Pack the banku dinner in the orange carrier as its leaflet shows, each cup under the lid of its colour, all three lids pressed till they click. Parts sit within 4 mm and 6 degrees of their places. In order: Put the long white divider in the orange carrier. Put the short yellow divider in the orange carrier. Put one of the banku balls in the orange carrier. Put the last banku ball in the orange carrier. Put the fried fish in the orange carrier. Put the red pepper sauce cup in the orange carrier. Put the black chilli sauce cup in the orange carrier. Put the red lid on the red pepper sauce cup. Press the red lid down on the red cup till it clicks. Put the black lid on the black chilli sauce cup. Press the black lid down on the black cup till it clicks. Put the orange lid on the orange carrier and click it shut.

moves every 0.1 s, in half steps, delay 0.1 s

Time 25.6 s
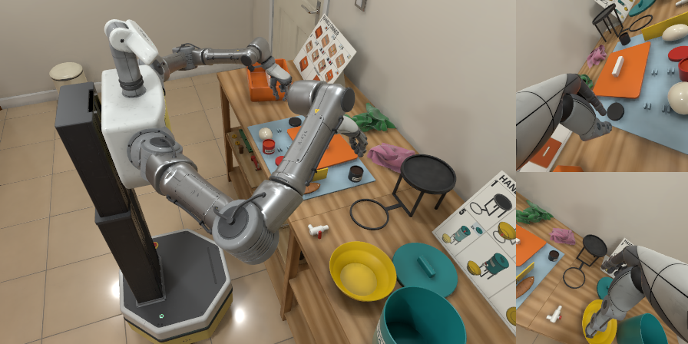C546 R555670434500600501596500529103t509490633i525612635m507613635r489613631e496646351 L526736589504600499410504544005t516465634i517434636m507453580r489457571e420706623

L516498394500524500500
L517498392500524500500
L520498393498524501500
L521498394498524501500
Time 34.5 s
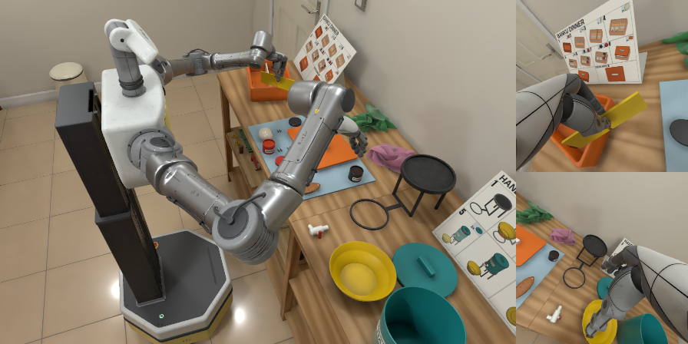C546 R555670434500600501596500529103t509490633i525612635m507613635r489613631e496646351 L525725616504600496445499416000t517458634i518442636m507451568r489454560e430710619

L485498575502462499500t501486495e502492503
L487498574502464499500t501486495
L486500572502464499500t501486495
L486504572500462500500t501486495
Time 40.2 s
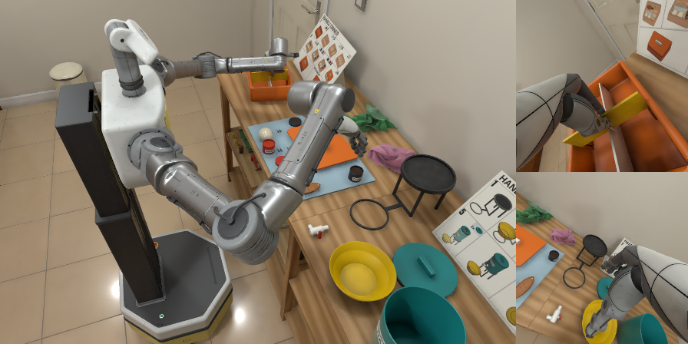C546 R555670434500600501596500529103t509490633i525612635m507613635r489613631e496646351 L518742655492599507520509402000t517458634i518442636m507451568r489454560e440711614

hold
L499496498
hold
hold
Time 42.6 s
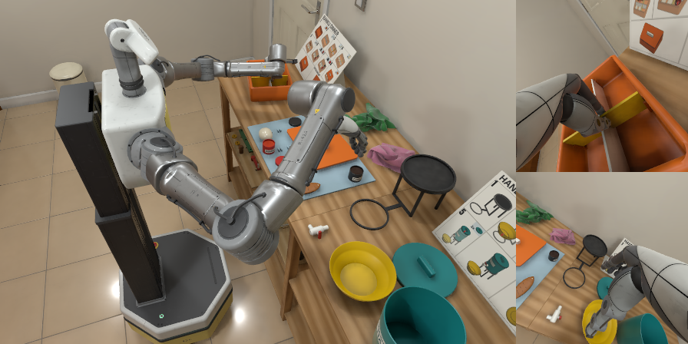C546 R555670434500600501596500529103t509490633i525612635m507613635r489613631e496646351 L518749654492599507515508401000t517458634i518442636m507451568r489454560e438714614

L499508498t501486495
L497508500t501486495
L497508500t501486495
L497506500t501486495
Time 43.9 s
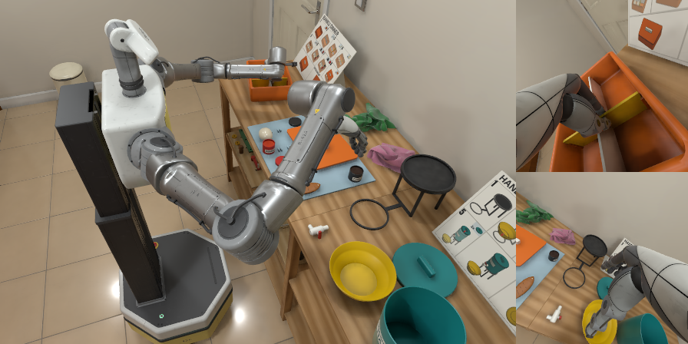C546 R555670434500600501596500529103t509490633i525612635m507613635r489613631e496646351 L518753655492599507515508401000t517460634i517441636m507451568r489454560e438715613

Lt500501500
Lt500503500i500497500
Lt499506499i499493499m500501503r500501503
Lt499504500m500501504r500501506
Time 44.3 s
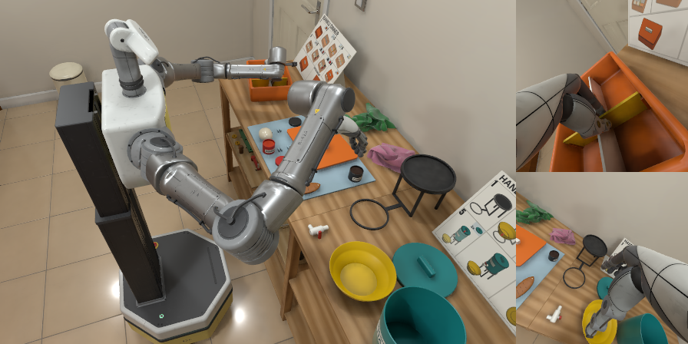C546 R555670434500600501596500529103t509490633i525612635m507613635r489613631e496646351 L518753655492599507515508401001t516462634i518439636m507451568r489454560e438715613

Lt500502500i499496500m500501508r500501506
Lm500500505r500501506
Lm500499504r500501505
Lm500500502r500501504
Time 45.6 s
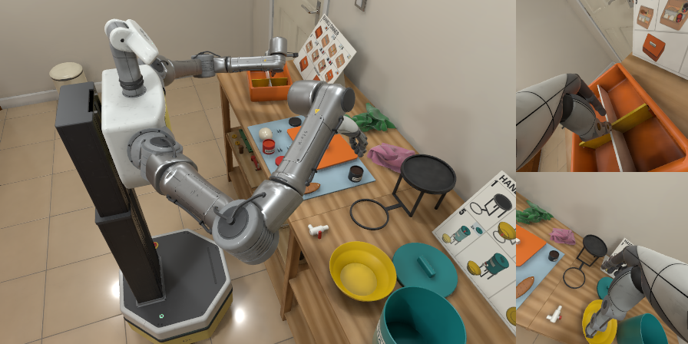C546 R555670434500600501596500529103t509490633i525612635m507613635r489613631e496646351 L518739654492599507515509401005t516465634i517434636m507453580r489456571e439710615

hold
L497498500
hold
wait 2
L497498492499504498500t500503500i500496500
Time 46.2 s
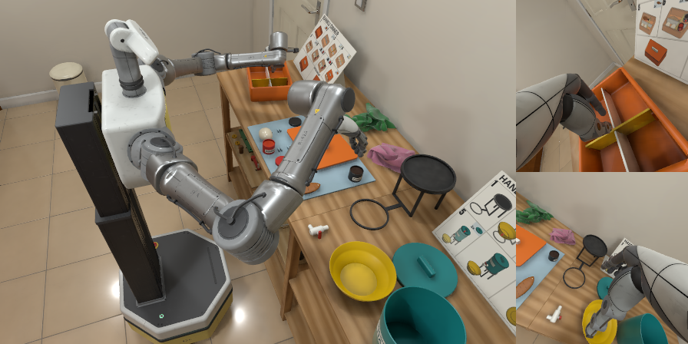C546 R555670434500600501596500529103t509490633i525612635m507613635r489613631e496646351 L519735654492599507515508401005t516465634i517434636m507453580r489456571e440708616

L497498487499508498500t499507500i500493500
L496498485499510498500t498510500i499490500
L496498482499510498500t498511500i499489500
L497498470498516497500t498510500i499489500
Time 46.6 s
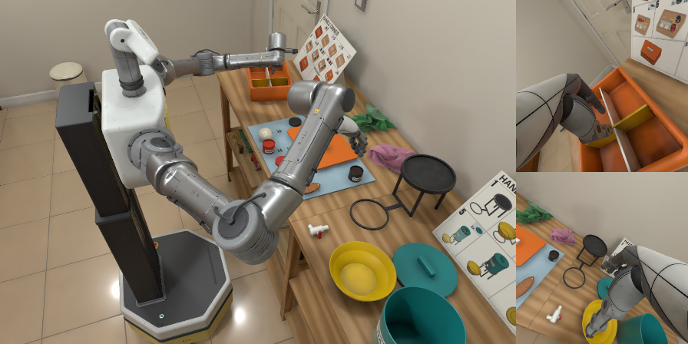C546 R555670434500600501596500529103t509490633i525612635m507613635r489613631e496646351 L518735652493600507510508401015t515472634i517427636m507453580r489456571e438709616

L497498457498526497500t498510500i500489500
L496498447495532497500t498511500i500490500
L496498442495536497500t498511500i500490500
L494498441493538495500t498509500i500491500e466504509
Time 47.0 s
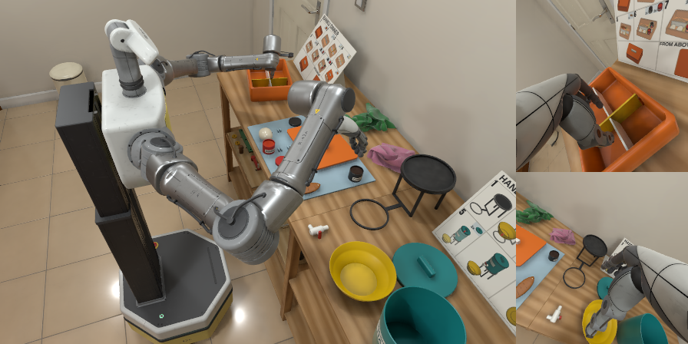C546 R555670434500600501596500529103t509490633i525612635m507613635r489613631e496646351 L518735643496600506493506400035t513485634i516413636m507453580r489456571e432711617

L496498442492536496500e469502509
L497498441493536498500
L496500440493538498500
L496498440492538499500
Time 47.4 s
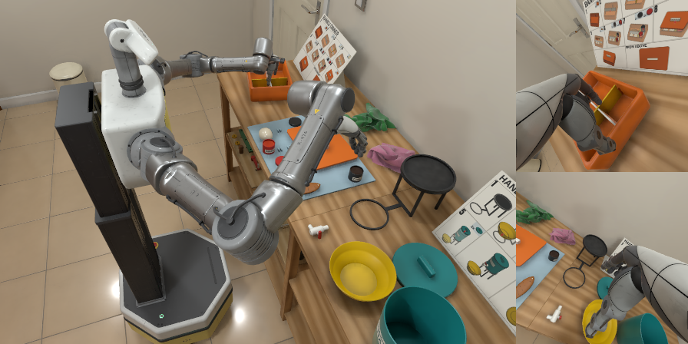C546 R555670434500600501596500529103t509490633i525612635m507613635r489613631e496646351 L518735630500600503466503406049t511494634i516404636m507453580r489456571e425713619

L496496440490536497500
L496496440490536497500
L496498440492538499500
L497498441493538501500
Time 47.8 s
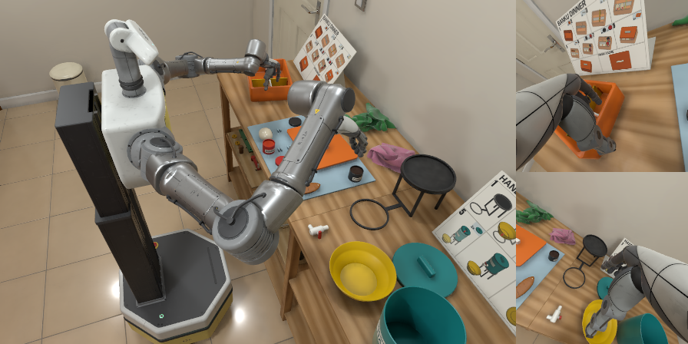C546 R555670434500600501596500529103t509490633i525612635m507613635r489613631e496646351 L517735617501600497441498419049t511494634i516404636m507453580r489456571e420714620

L497498441493536501500e491496502
L497498441490536500500e492494503
L497496441491538502500
L497496441491538502500
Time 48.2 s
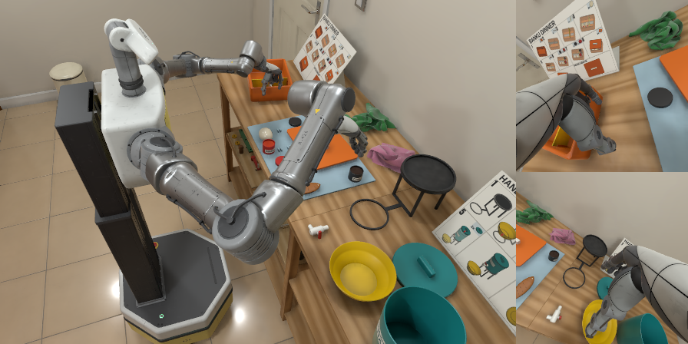C546 R555670434500600501596500529103t509490633i525612635m507613635r489613631e496646351 L517735604499600492421495438049t511494634i516404636m507453580r489456571e417713621

L497496438491536502500
L497498438491538502500
L497498438492538503500
L499498440492536503500
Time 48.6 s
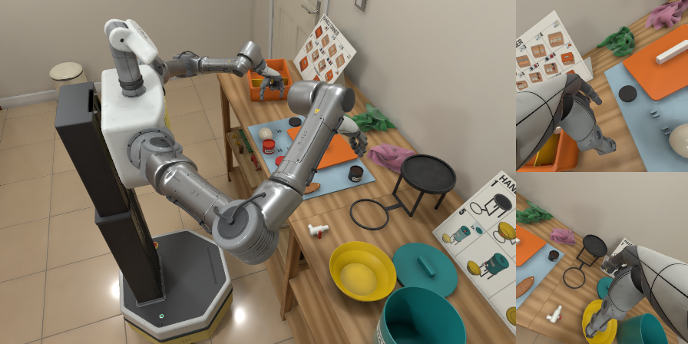C546 R555670434500600501596500529103t509490633i525612635m507613635r489613631e496646351 L516735590495599488407490463049t511494634i516404636m507453580r489456571e418713621

L498498443492536503500
L498498443492538503500
L497498441495538504500
L496498440494536505500
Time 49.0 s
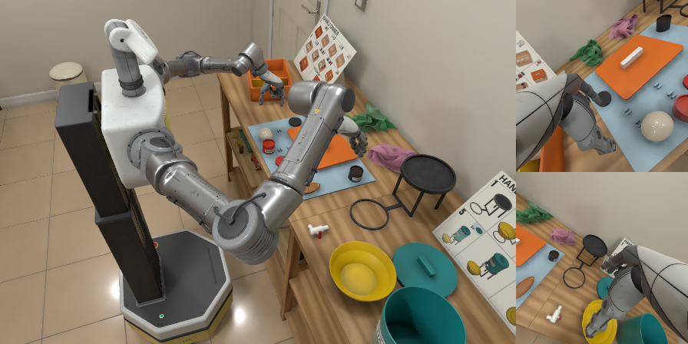C546 R555670434500600501596500529103t509490633i525612635m507613635r489613631e496646351 L516735577488598486401487491049t511494634i516404636m507453580r489456571e422713620

L496502440494536505500
L493514439494536505500
L491528443495532504500
L490534462497520502500
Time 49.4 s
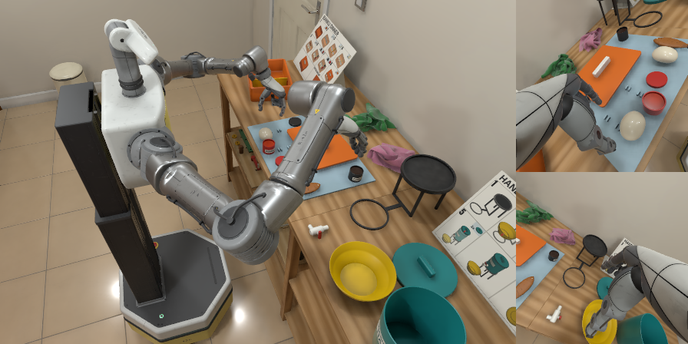C546 R555670434500600501596500529103t509490633i525612635m507613635r489613631e496646351 L514736564481597487403483518049t511494634i516404636m507453580r489456571e428713618

L491532479498510501500
L494518492
L496506498
hold
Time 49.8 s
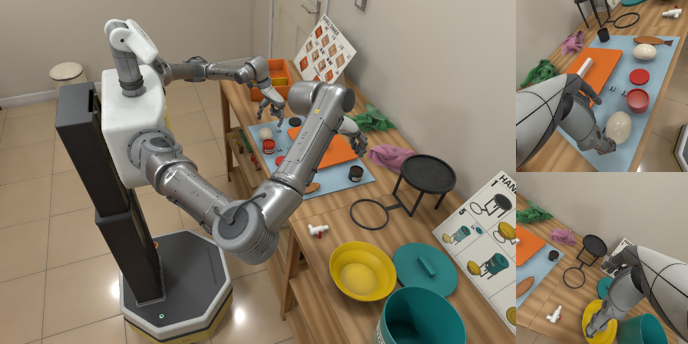C546 R555670434500600501596500529103t509490633i525612635m507613635r489613631e496646351 L513743559478597488406482528049t511494634i516404636m507453580r489456571e428717616

hold
L496520495500502500500
L493542491500506500500
L490552490
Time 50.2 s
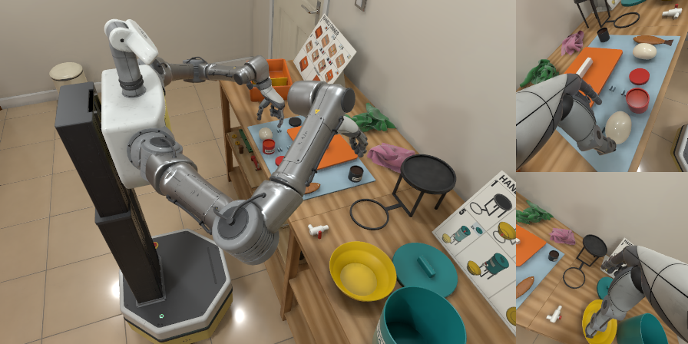C546 R555670434500600501596500529103t509490633i525612635m507613635r489613631e496646351 L513744558478597488406482529049t511494634i516404636m507453580r489456571e428718616

L489550493500502500500
L488544494
L489534496
L493520498
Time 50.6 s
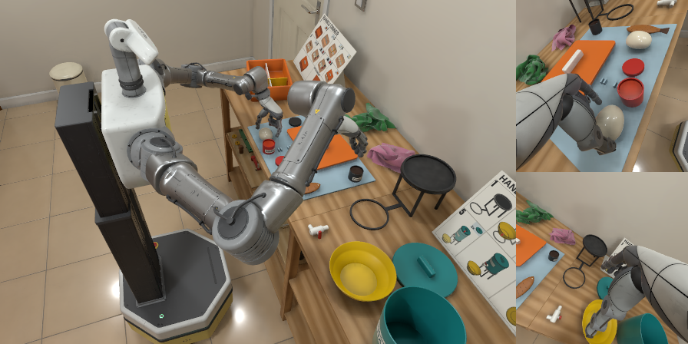C546 R555670434500600501596500529103t509490633i525612635m507613635r489613631e496646351 L511755556477597489407482531049t511494634i516404636m507453580r489456571e424723613

hold
L497498500
hold
hold
hold
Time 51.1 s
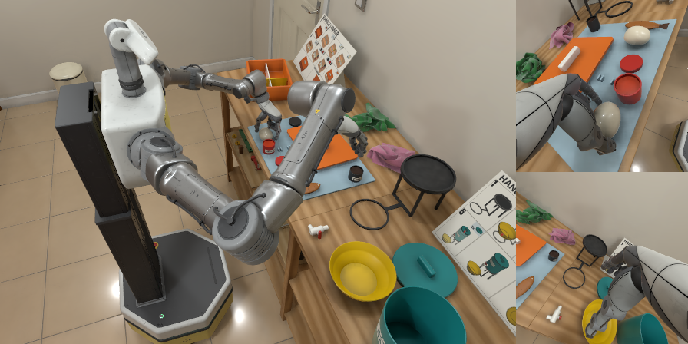C546 R555670434500600501596500529103t509490633i525612635m507613635r489613631e496646351 L510758556477597489407482531049t511494634i516404636m507453580r489456571e423724613

hold
L498498501
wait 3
Li500502500
Lt500498500i500504500
hold
Li500504500
Lt500498500i500504500
Li500504500
Li500504500
Lt500499500i500505500
Lt500499500i500505500
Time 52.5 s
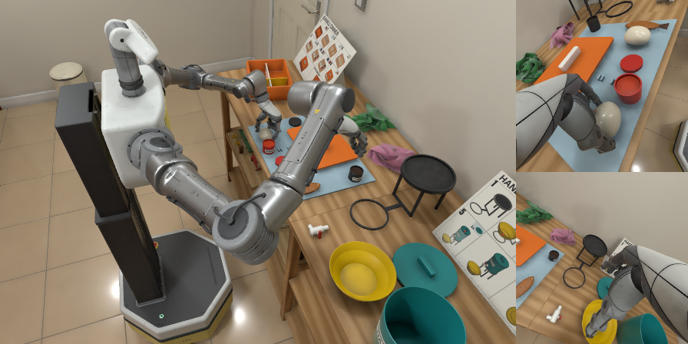C546 R555670434500600501596500529103t509490633i525612635m507613635r489613631e496646351 L510758556477597489407482531042t512491634i516413636m507453580r489456571e423724613

Li500505500
Lt500499500i500502500
Lt499503500i500500499
Lt500498499i501506499
Lt500491499i501511498m500500497r500500497
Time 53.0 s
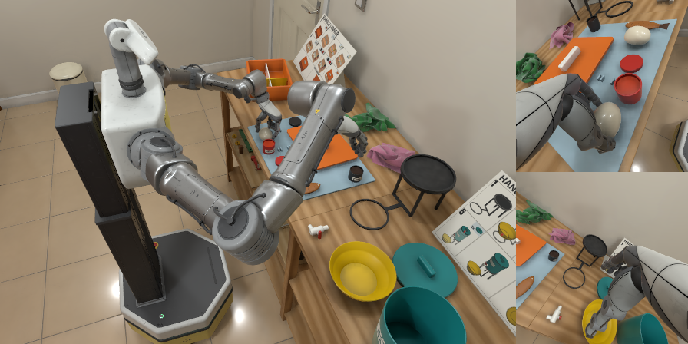C546 R555670434500600501596500529103t509490633i525612635m507613635r489613631e496646351 L510758556477597489407482531040t512491634i516417635m507453580r489456571e423724613

Lt500486499i501515498
Lt500487499i501513498m500500496r500500497
Lt501485499i502514498m500500497r500500497
Lt501485499m500500497r500500497
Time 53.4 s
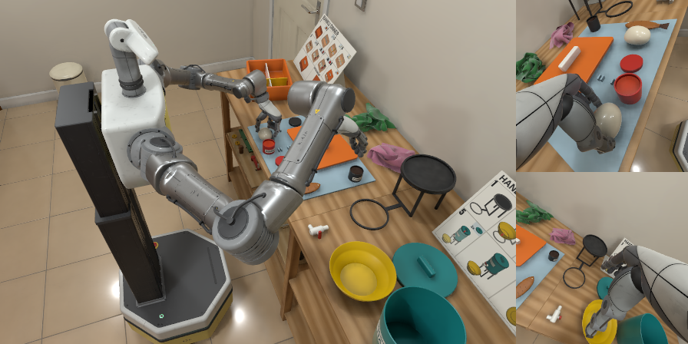C546 R555670434500600501596500529103t509490633i525612635m507613635r489613631e496646351 L510758556477597489407482531038t512491634i516420635m507453577r489456568e423724613

Lt500485499m500500497r500500497
Lt501485499m500500497r500499497
Lt501485499m500500497r500499497
Lt501485499m500500497r500499497
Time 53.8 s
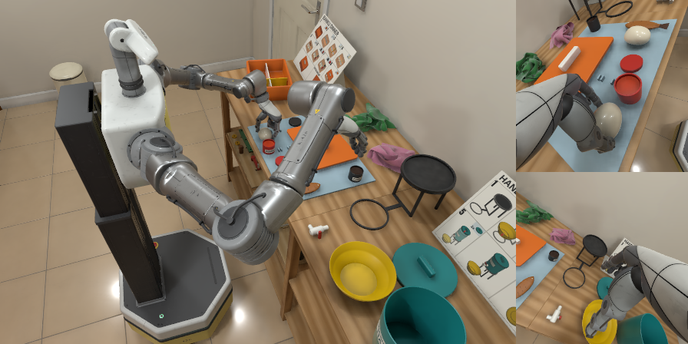C546 R555670434500600501596500529103t509490633i525612635m507613635r489613631e496646351 L510758556477597489407482531037t512490634i517420635m507453572r489456564e423724613

Lt501485499m500500497r500499498
Lt501485499m500499498
L498488501t501485499r500499499
L498472501t501485499m500498499
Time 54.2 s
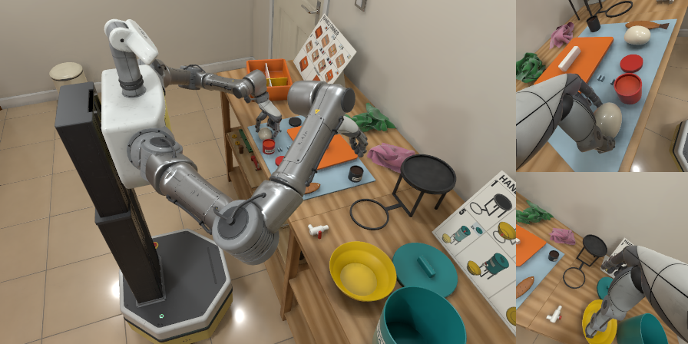C546 R555670434500600501596500529103t509490633i525612635m507613635r489613631e496646351 L510758556477597489407482531037t512490634i517420635m507453569r489454561e423724613

L498450501t501485499m500499499
L500428503t501485499
L499416508500498500500t501485499
L498414520498494501500t501485499
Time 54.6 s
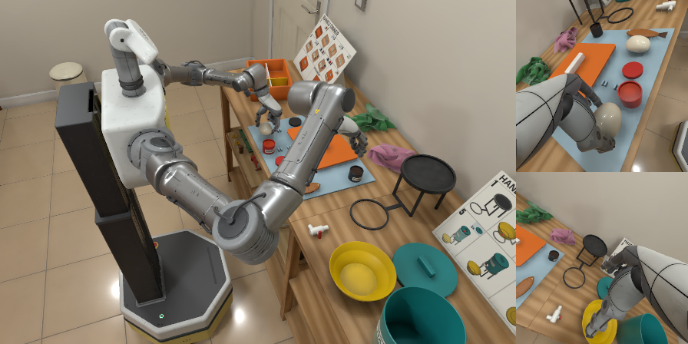C546 R555670434500600501596500529103t509490633i525612635m507613635r489613631e496646351 L510748557478597489407482531038t512490634i517420635m507451568r489454560e426720615

L495428545498486501500t501485499
L491450576500476500500t501485499e470470523
L488472595500468500500t501485499
L486490605500466500500t501485499
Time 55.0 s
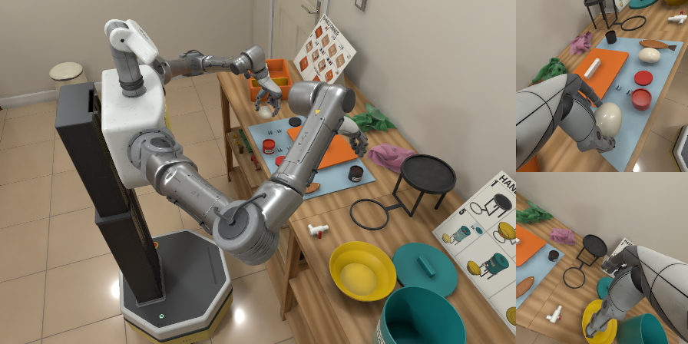C546 R555670434500600501596500529103t509490633i525612635m507613635r489613631e496646351 L510733566479597486404482521038t512490634i517420635m507451568r489454560e424711620

L487498610500464500500
L488500608501464502500
L490500607503464500500
L488500608502464499500
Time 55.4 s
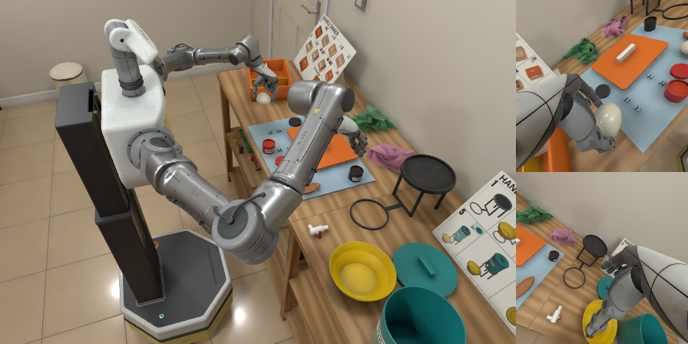C546 R555670434500600501596500529103t509490633i525612635m507613635r489613631e496646351 L508732589483597480402482495038t512490634i517420635m507451568r489454560e411706625

L488500608502464499500
L490498604503464500500
L489500603503464500500
L489502603503464500500
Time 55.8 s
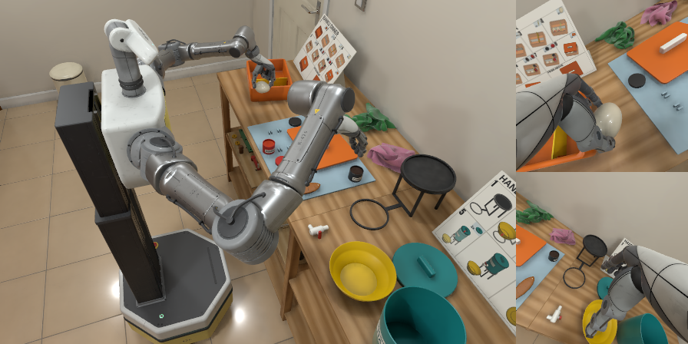C546 R555670434500600501596500529103t509490633i525612635m507613635r489613631e496646351 L506732612489597477407482469038t512490634i517420635m507451568r489454560e403703626

L490502604503464500500
L490500604500464500500
L489498605502464499500
L487500604503464500500
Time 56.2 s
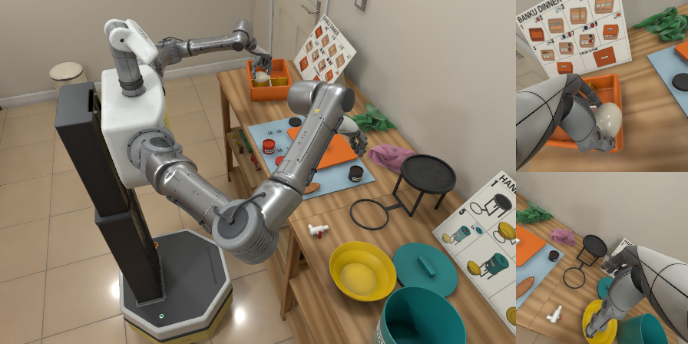C546 R555670434500600501596500529103t509490633i525612635m507613635r489613631e496646351 L505733635495597475418481445038t512490634i517420635m507451568r489454560e399701627

L487500597503466500500
L489498587503470500500
L492498565503476500500
L494498538503486500500
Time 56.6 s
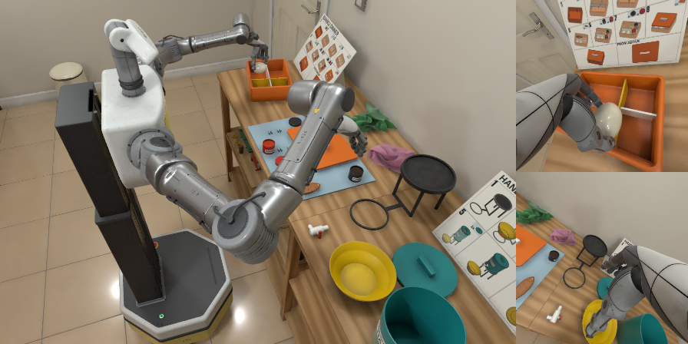C546 R555670434500600501596500529103t509490633i525612635m507613635r489613631e496646351 L503733656501597474434481427038t512490634i517420635m507451568r489454560e401699628

L496498521503492500500
L495498514503494500500
L497498510
hold
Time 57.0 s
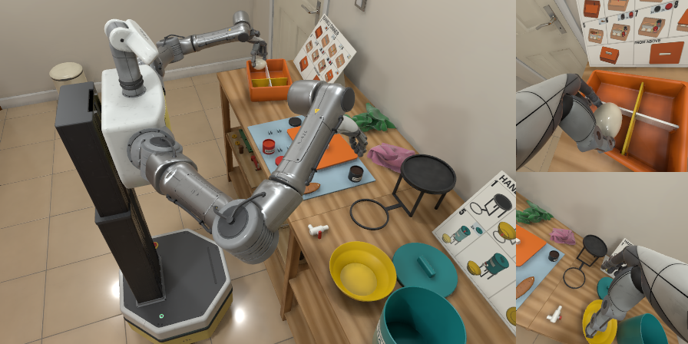C546 R555670434500600501596500529103t509490633i525612635m507613635r489613631e496646351 L502734663503597475441482422038t512490634i517420635m507451568r489454560e402699628

L499496498500498500500
hold
hold
L496516501502498499500
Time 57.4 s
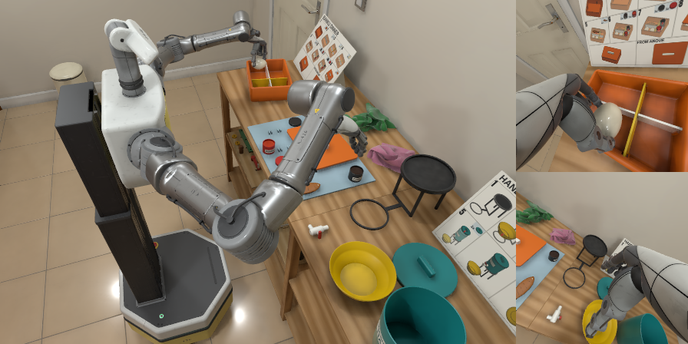C546 R555670434500600501596500529103t509490633i525612635m507613635r489613631e496646351 L502734664504597475442482421038t512490634i517420635m507451568r489454560e402699628

L495536504500494500500
L497550502
L499552498
L498556497
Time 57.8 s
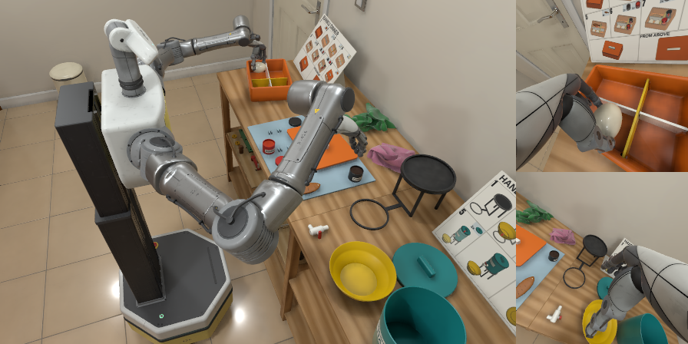C546 R555670434500600501596500529103t509490633i525612635m507613635r489613631e496646351 L502740665504597475444482419038t512490634i517420635m507451568r489454560e402702627

L498554497
L498542497
L498530497
L497520500
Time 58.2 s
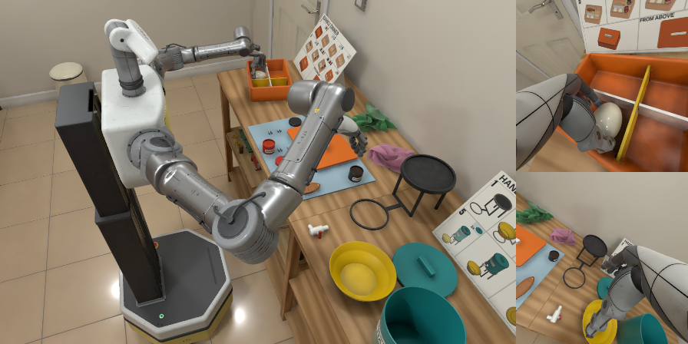C546 R555670434500600501596500529103t509490633i525612635m507613635r489613631e496646351 L502752664504597475444482419038t512490634i517420635m507451568r489454560e402708625

L497514500
L499508498
hold
hold
